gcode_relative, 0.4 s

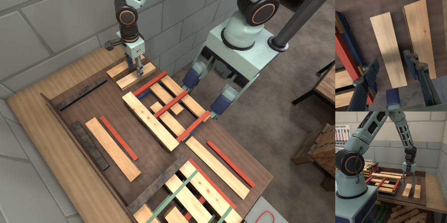R 416 -231 903, -1 1 -100, -5 -100 -1, 59. Base. Camera 686 197 1535, -34 -25 -91, -73 68 8

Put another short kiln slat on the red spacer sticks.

G91 G1 X-0.6 Y0.1 Z-27.8
